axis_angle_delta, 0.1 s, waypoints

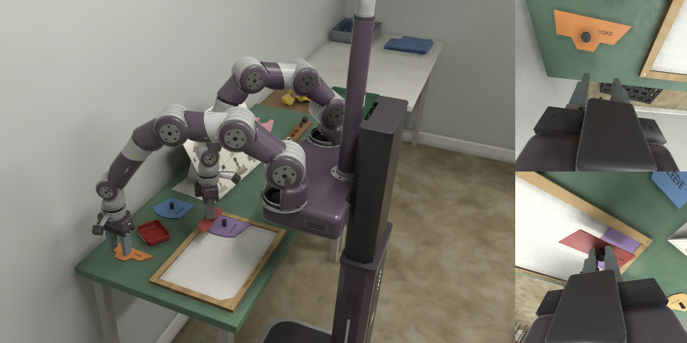R 354 90 91, 0 0 -100, 61 -79 0, 16. L 513 356 90, 0 0 -100, -100 7 0, 42. Base. Camera -346 1307 1122, 34 -78 -53, -91 -41 1

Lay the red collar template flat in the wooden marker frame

right position: 0.0 -0.1 0.0; rotation: -0.47 -0.81 -0.34 0.3; gripper: 0.0
left position: 0.0 -0.1 0.0; rotation: -0.45 0.79 0.41 0.3
base: 1.4 4.7 -0.2
